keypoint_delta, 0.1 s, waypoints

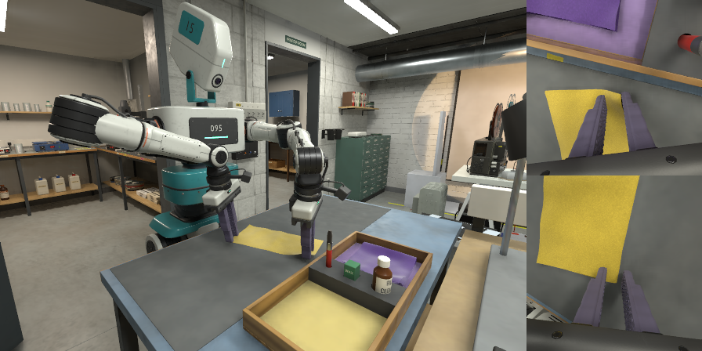R -101 338 729, 13 98 18, -39 21 -89, 22. L 117 338 631, 5 98 21, -41 21 -89, 22. Base. Camera 364, 0 20 98, 100 1 0

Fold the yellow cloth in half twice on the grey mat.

R501485502486510471485499469 L501485503487498468488510470 B500500500
